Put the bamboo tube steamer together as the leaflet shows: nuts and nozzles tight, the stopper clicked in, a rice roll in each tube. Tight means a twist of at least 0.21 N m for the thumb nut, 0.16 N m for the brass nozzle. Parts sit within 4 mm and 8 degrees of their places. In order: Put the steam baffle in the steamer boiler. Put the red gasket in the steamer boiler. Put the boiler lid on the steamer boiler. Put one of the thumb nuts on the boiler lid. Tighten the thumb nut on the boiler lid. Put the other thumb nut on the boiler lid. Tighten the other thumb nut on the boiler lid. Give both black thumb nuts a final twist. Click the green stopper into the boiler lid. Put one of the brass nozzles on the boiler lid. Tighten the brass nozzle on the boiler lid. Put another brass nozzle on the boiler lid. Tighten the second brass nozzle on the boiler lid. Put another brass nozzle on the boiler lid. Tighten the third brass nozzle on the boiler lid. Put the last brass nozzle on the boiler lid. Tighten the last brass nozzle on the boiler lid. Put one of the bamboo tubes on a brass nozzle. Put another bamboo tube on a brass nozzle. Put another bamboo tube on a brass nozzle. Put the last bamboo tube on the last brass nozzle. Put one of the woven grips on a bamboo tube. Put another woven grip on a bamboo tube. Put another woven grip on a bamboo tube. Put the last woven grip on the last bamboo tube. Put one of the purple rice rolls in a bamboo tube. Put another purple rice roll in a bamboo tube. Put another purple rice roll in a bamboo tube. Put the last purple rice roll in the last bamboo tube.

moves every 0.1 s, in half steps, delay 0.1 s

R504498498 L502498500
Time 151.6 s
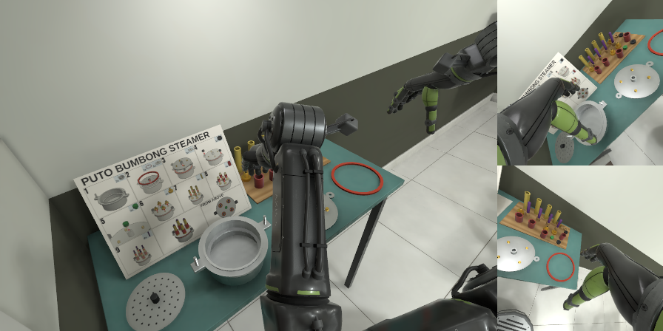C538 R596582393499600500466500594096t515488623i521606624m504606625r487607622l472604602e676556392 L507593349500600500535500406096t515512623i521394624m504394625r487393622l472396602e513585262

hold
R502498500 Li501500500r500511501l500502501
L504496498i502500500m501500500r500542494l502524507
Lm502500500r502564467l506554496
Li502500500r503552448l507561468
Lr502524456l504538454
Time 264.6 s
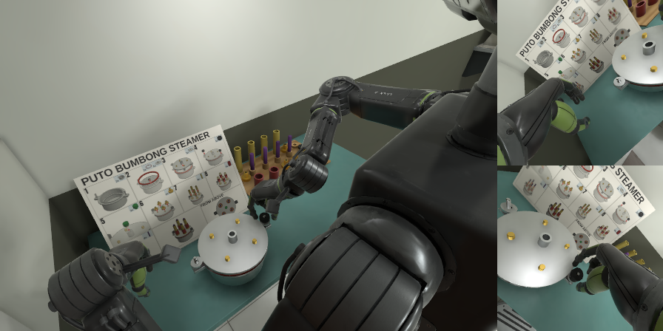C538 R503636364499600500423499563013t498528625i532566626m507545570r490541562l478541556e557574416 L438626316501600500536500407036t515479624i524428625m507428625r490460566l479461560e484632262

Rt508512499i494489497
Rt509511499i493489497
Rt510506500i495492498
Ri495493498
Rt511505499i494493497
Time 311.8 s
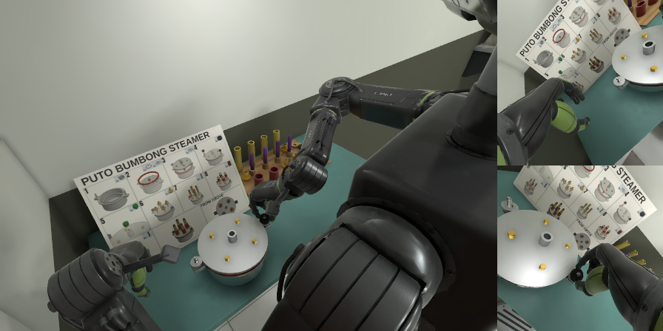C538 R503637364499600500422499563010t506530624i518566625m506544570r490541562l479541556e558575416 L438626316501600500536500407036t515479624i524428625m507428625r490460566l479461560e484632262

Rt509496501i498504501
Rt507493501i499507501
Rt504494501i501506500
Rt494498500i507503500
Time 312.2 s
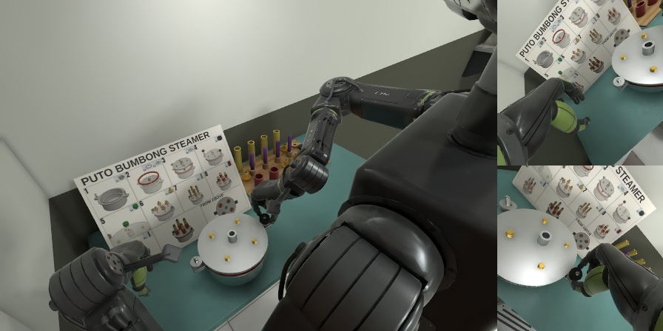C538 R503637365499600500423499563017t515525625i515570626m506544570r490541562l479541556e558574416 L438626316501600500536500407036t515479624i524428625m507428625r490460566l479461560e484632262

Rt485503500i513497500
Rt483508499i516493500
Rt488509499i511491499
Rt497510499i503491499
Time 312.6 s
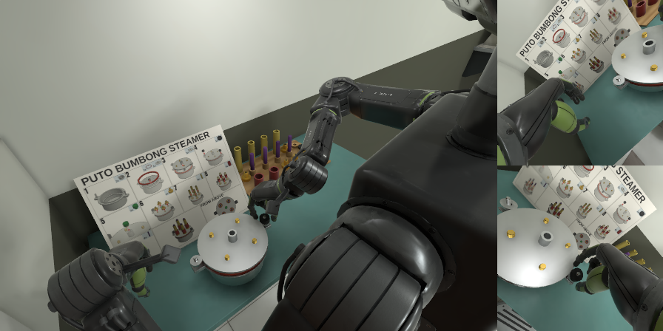C538 R503637364499600500423499563013t499528625i530567626m506544570r490541562l479541556e558575416 L438626316501600500536500407036t515479624i524428625m507428625r490460566l479461560e484632262

Rt506511500i496489498
Rt509512500i493488498
Rt510506501i494492498
Rt510506500
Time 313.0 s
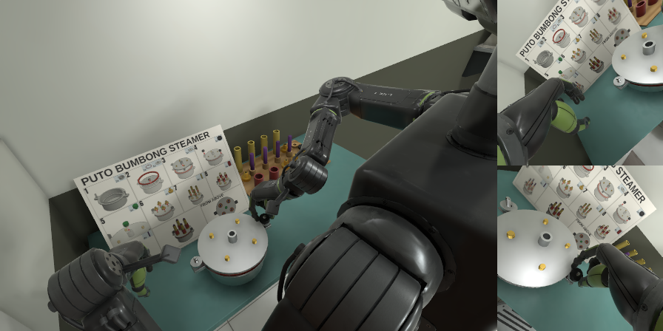C538 R503637364499600500423499563002t499535625i530561626m506545570r490541562l479541556e557575416 L438626316501600500536500407036t515479624i524428625m507428625r490460566l479461560e484632262

Rt511506500i494493497
Rt512506499i493493497
Rt513505498i492493496
Rt515505498i493493496
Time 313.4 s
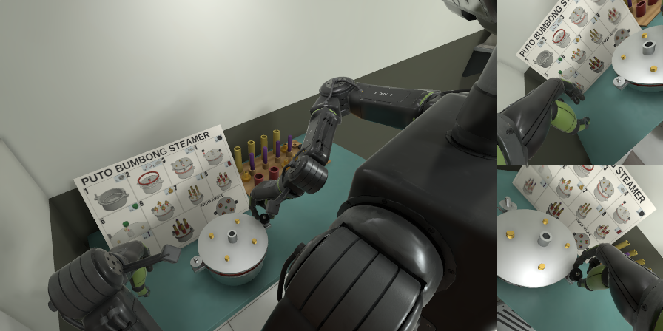C538 R503637365499600500423499563004t501535624i525564626m506544570r490541562l479541556e558574416 L438626316501600500536500407036t515479624i524428625m507428625r490460566l479461560e484632262

Rt515506498i493492497
Rt515508499i494492498
R500496496t514509498
Rt509496501i498506501
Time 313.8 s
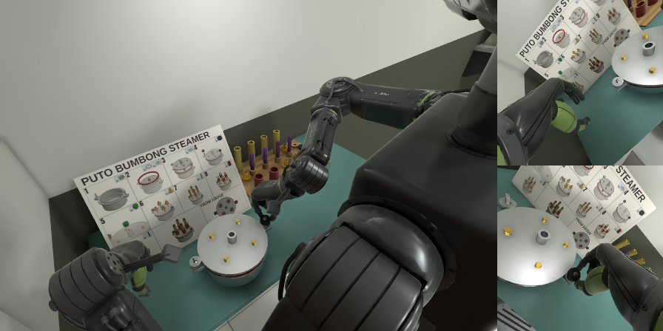C538 R504637365499600500423499563007t508531624i516562624m506544570r490541562l479541556e558575416 L438626316500600500536500407036t515479624i524428625m507428625r490460566l479461560e484632262

Rt508493501i499510501
Rt506493501i499510501
Rt500496500i503506500
Rt490502500i511500500
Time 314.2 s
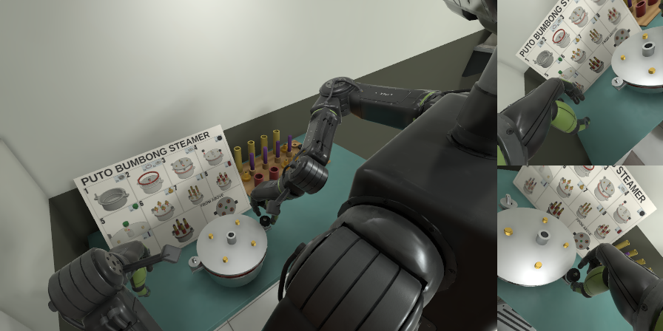C538 R503637364499600500423499563020t514523625i515571625m506544570r490541562l479541556e558575416 L438626316501600500536500407036t515479624i524428625m507428625r490460566l479461560e484632262

Rt484507500i516494500
Rt485509499i514492500
Rt494510499i507491500
Rt503511499i498490498
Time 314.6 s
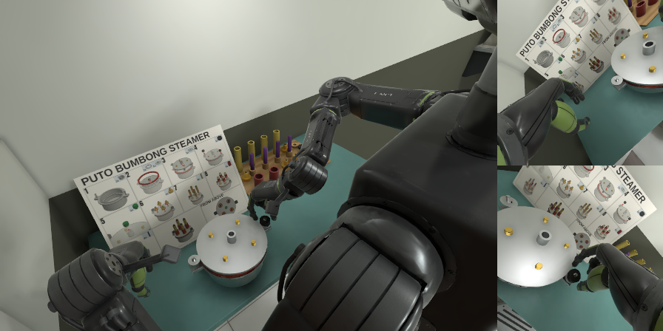C538 R503637364499600500423499563011t497529625i532565625m506544570r490541562l479541556e557575416 L438626316501600500536500407036t515479624i524428625m507428625r490460566l479461560e484632262

Rt509512500i493488498
Rt510507501
Ri496494498
Rt509504500i496495498
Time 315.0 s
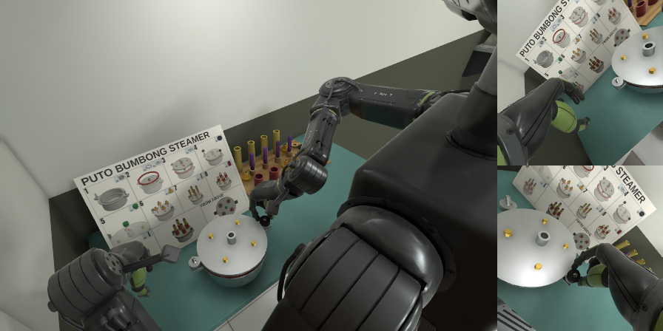C538 R503637365499600500423499564001t501536625i529559625m506544570r490541562l479541556e557575416 L438626316501600500536500407036t515479624i524428625m507428625r490460566l479461560e484632262

Rt510505499i494495497
Rt511504498i493495497
Rt512504498i493495497
Rt513504498i494495497
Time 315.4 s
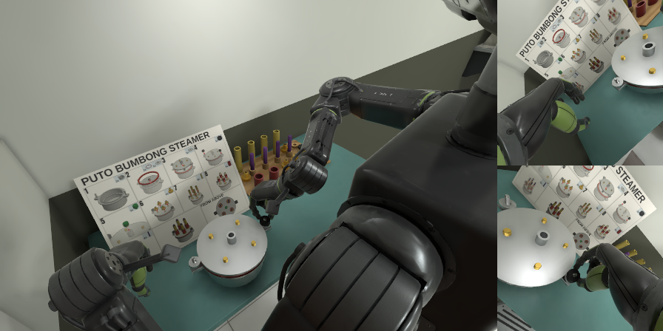C538 R503637365499600500423499564002t504536624i523561624m506544570r490541562l479541556e558575416 L438626316501600500536500407036t515479624i524428625m507428625r490460566l479461560e484632262

Rt512505499i495497499
Rt511505499
R498496496t507493501i496510502
Rt506490501i497513502
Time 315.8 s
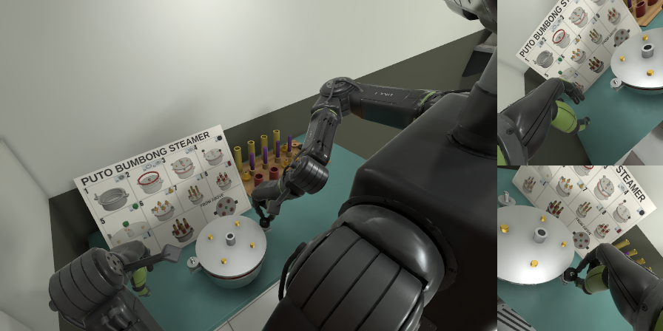C538 R503637365499600500423499563000t511536624i517558623m506544570r490541562l479541556e558575416 L438626316500600500536500407036t515479624i524428625m507428625r490460566l479461560e484632262

Rt505488501i497513502
Rt502492501i501507501
Rt494497500i508502500
Rt488502501i515496500
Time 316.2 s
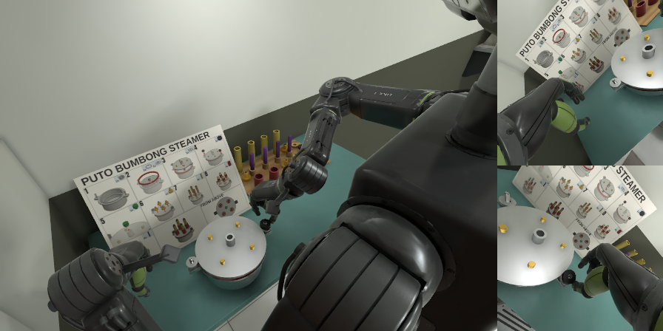C538 R503637365499600500423499563018t512525624i515572626m506544570r490541562l479541556e558575416 L438626316501600500536500407036t515479624i524428625m507428625r490460566l479461560e484632262

Rt485507500i516492500
Rt490509500i510491500
Rt499511499i501491499
Rt507512500i495489498
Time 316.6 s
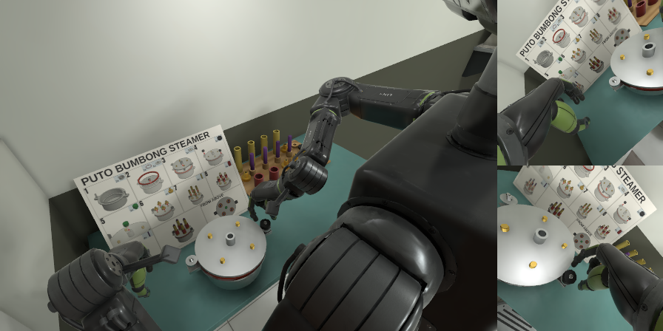C538 R503637364499600500423499563008t497531625i532564626m506544570r490541562l479541556e557575416 L438626315501600500536500407036t515479624i524428625m507428625r490460566l479461560e484632262

Rt510512500i494489497
Rt509505500i496494498
Rt506502500i497499499
Rt505499499i497500499
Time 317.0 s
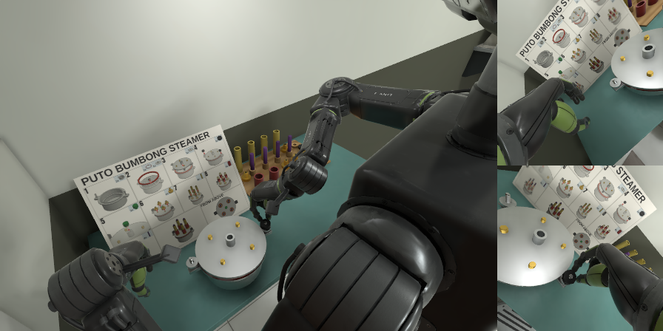C538 R503637364499600500423499564000t507542625i527554623m506544570r490541562l479541556e557575416 L438626316501600500536500407036t515479624i524428625m507428625r490460566l479461560e484632262

Rt504498499i496501499
Rt505498499i496502500
Rt506498499i495502500
Rt507499499i495502500
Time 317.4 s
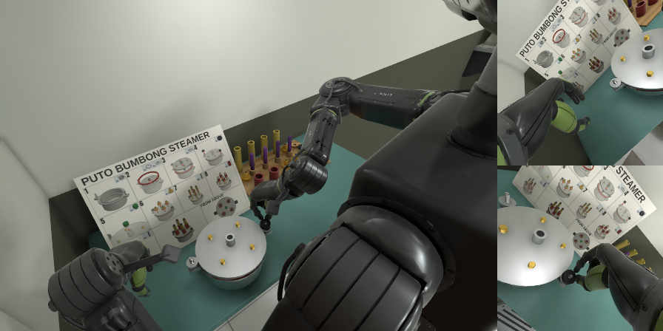C538 R503637365499600500423499564000t511541623i522555622m506544570r490541562l479541556e558575416 L438626316501600500536500407036t515479624i524428625m507428625r490460566l479461560e484632262

Rt507499499i495501500
hold
Rt503486503i497513503
Rt503483503i498515503
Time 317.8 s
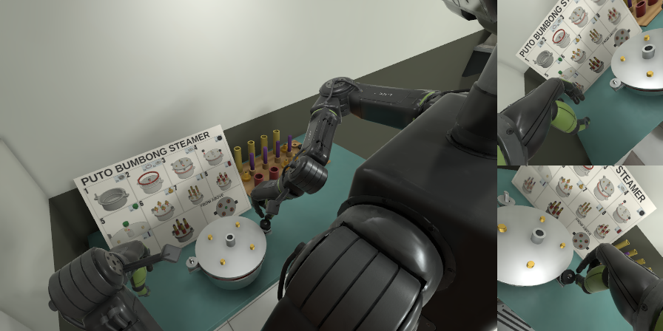C538 R503637365499600500423499564000t513541622i516557623m506544570r490541562l479541556e558575416 L438626316501600500536500407036t515479624i524428625m507428625r490460566l479461560e484632262

Rt502484503i499513502
Rt496491501i505505500
Rt489498501i512499500
Rt485505500i516494500
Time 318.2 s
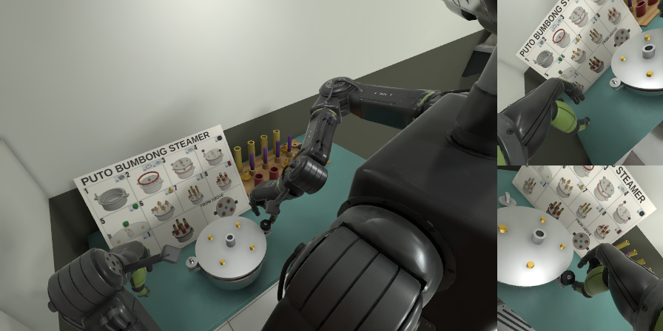C538 R503637365499600500423499563018t511525625i518571625m506544570r490541562l479541556e558575416 L438626316501600500536500407036t515479624i524428625m507428625r490460566l479461560e484632262

Rt488508499i513492500
Rt496510499i505491499
Rt504511499i497489498
Rt509512500i493488498
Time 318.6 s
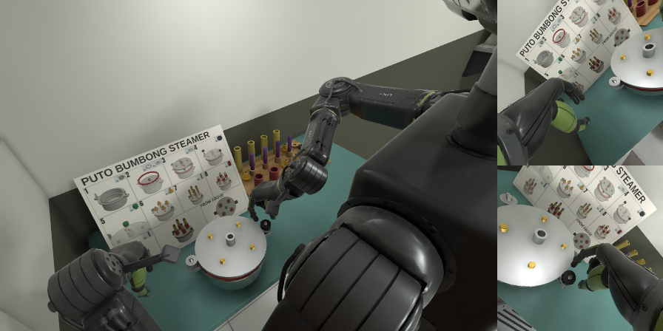C538 R503637364499600500423499563005t498533624i532562625m506544570r490541562l479541556e557575416 L438626316501600500536500407036t515479624i524428625m507428625r490460566l479461560e484632262

Rt510506501i495492499
Ri497497499
Rt505500500i498501499
Rt504500499i497502499
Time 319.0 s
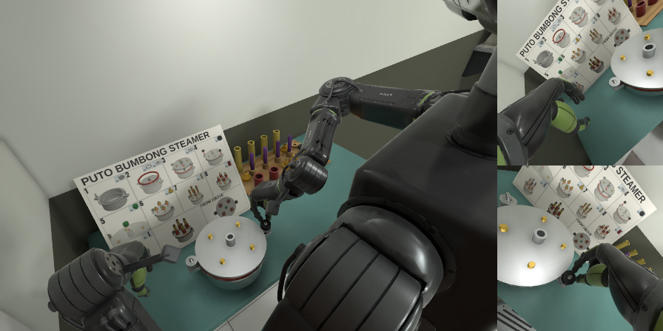C538 R503637364499600500423499563000t508541625i526553623m506544570r490541562l479541556e557575416 L438626316501600500536500407036t515479624i524428625m507428625r490460566l479461560e484632262

Rt505499498i496502500
Rt505498498i495502500
Rt506498498i495502500
Rt506499499i495501500
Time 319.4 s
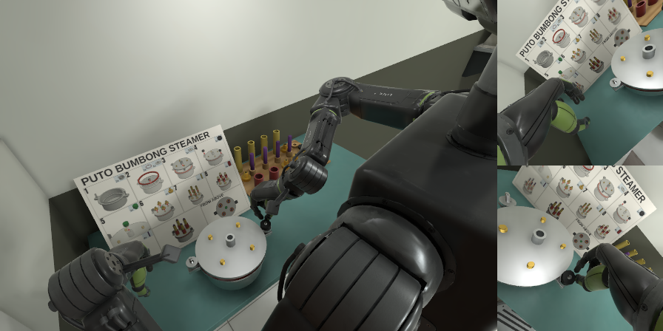C538 R503637365499600500423499564000t512541623i521555623m506544570r490541562l479541556e558575416 L438626316501600500536500407036t515479624i524428625m507428625r490460566l479461560e484632262

Rt506499500
Rt503486503i497512503
Rt502483503i497515503
Rt502482503i498514502
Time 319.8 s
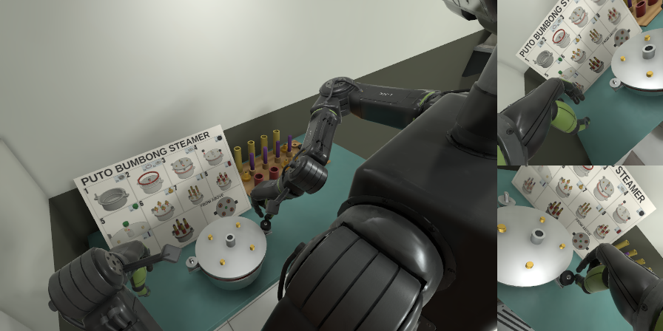C538 R503637365499600500423499564000t514538623i516562624m506544570r490541562l479541556e558575416 L438626316501600500536500407036t515479624i524428625m507428625r490460566l479461560e484632262

Rt497488502i502507500
Rt491496501i510501500
Rt485504500i515495500
Rt484508499i515492500
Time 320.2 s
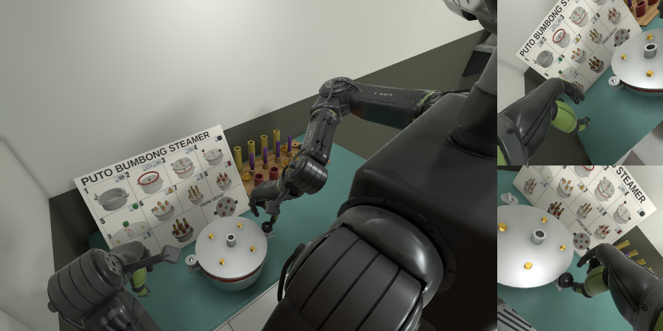C538 R503637364499600500423499563019t509524625i521572626m506544570r490541562l479541556e557575416 L438626315501600500536500407036t515479624i524428625m507428625r490460566l479461560e484632262

Rt491509499i508491499
Rt501510500i500490499
Rt508512500i494489498
Rt510511500i494489498
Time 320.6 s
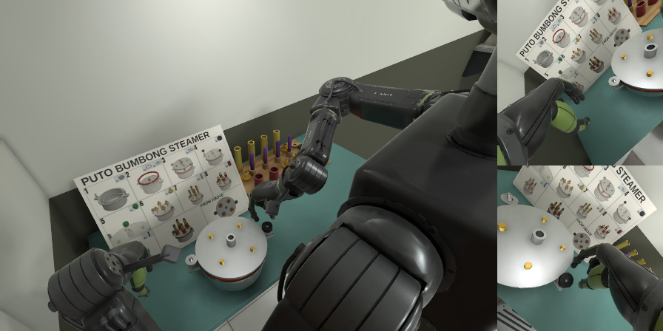C538 R503637364499600500423499563002t498535625i531560625m506544570r490541562l479541556e557575416 L438626316501600500536500407036t515479624i524428625m507428625r490460566l479461560e484632262

Rt509505500i496495498
Rt506501500i497499499
Rt504499500i497502500
Rt504498499i496503500
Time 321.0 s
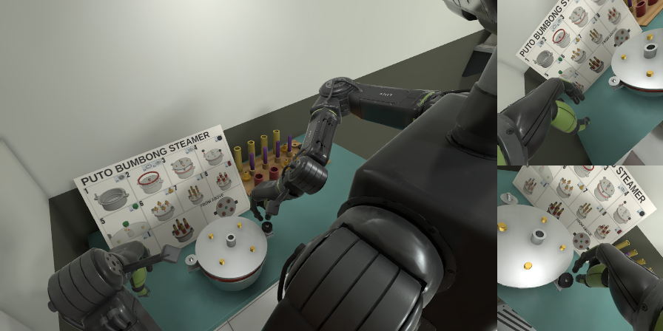C538 R503637364499600500423499563000t509542625i525553623m506544570r490541562l479541556e557575416 L438626316501600500536500407036t515479624i524428625m507428625r490460566l479461560e484632262

Rt505498499i496503500
Rt506499498i495502500
Rt505499498i495501500
Rt505500499
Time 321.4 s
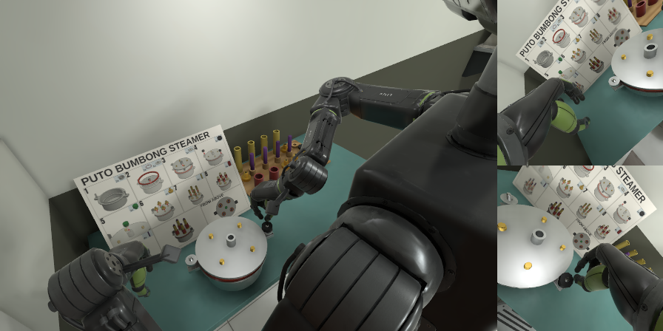C538 R503637364499600500423499563000t515540623i519556623m506544570r490541562l479541556e557575416 L438626316501600500536500407036t515479624i524428625m507428625r490460566l479461560e484632262

hold
Rt499486503i497513503
Rt498483503i497516503
Rt496484502i499514502
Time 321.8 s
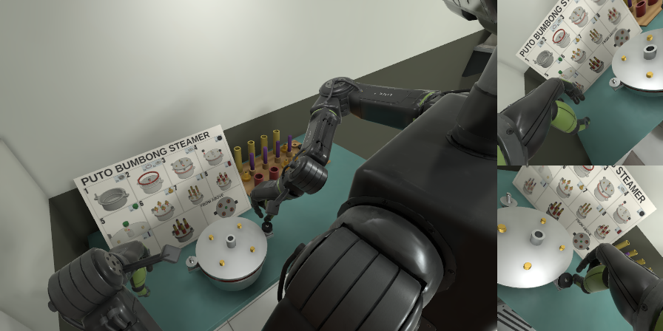C538 R503637365499600500423499564002t517536624i516563625m506544570r490541562l479541556e557575416 L438626316501600500536500407036t515479624i524428625m507428625r490460566l479461560e484632262

Rt492490501i506505500
Rt486499501i514498500
Rt483506500i516493500
Rt489509499i512491500
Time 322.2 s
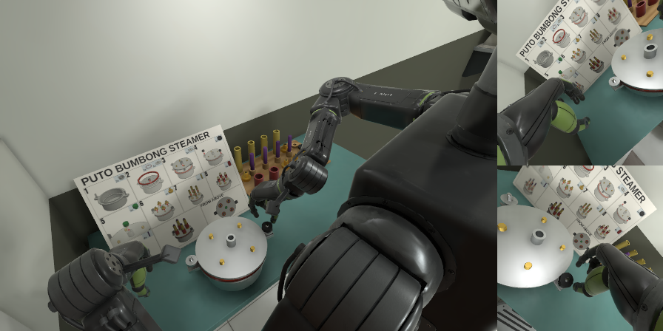C538 R503637364499600500423499563017t505525626i525570626m506544570r490541562l479541556e557575416 L438626315501600500536500407036t515479624i524428625m507428625r490460566l479461560e484632262

Rt498510499i503491499
Rt506512500i496489498
Rt509512500i493488497
Rt509506500i495493498
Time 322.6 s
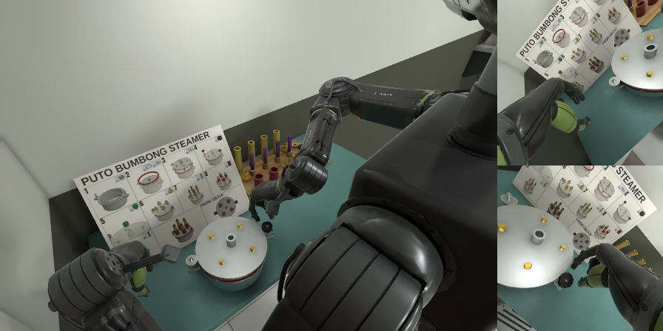C538 R503637364499600500423499563000t501537625i529558624m506545570r490541562l479541556e557575416 L438626316501600500536500407036t515479624i524428625m507428625r490460566l479461560e484632262

Rt507503500i497498499
Rt505499500i498502500
Rt504498499i497502500
Rt505498499i496502500
